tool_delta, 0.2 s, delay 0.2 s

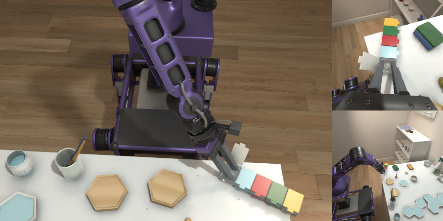R 168 734 365, 52 81 -28, -48 1 -88, 21. Camera 763, 0 80 61, 100 0 0

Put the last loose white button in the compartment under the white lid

R508499487500500500499
